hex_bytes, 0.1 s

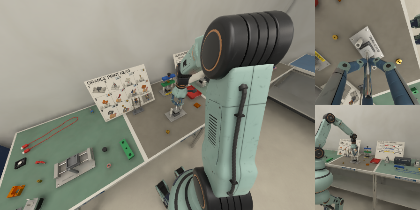R 136 530 490, 0 100 1, -51 1 -86, 2, tips 0 -10 146, 9 5 147, -6 3 146. Base. Head -31 48. Camera 652, 0 74 67, 100 0 0

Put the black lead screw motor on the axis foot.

80F7F27FF7E47D5801FFF800800800800800800800800800800800800800800
